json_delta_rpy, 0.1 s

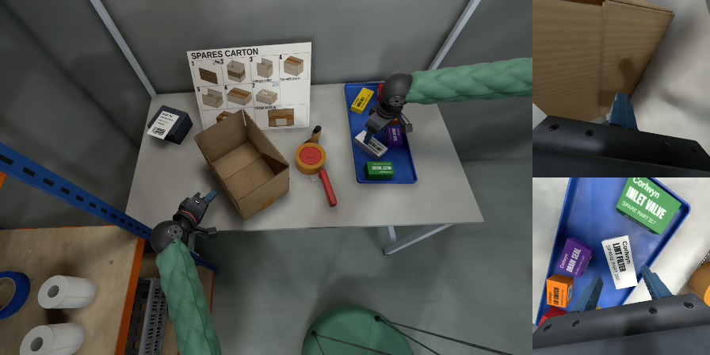R 692 -405 80, -1 0 -100, -14 99 0, 68. L 797 177 86, 48 -71 -52, -3 58 -81, 0. Base. Camera 414 157 845, 40 -19 -90, -52 -85 -6

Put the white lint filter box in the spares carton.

{"right": {"position": {"x": 0.2, "y": -0.2, "z": -16.9}, "rotation": {"roll": 0.0, "pitch": -0.2, "yaw": 0.3}}}
